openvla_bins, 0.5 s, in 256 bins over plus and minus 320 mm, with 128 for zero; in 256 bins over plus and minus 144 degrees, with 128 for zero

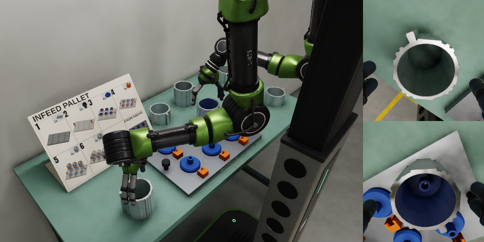R 113 -95 1285, 1 79 61, 93 -23 29, 114, tips 0 -66 145, 12 65 147, -12 65 147. L -143 199 930, 0 78 62, 20 -61 77, 113, tips 0 66 145, 12 -65 146, -12 -64 147. Base. Camera 864, 0 -78 -62

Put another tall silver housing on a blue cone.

103 103 160 128 112 116 231 128 128 128 128 128 128 128 128 128 128 128 128 128 128 128 230 128 128 128 128 128 128 128 128 128 128 128 128
